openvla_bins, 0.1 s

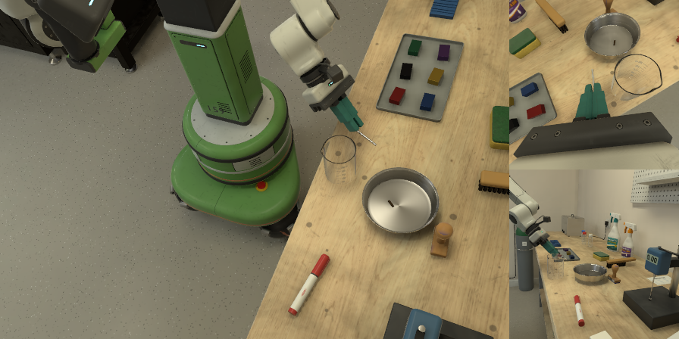R 214 -98 1036, 61 74 27, -70 67 -25, 4. Camera 1844, -18 -51 -84

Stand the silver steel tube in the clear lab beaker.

128 128 128 128 128 128 0
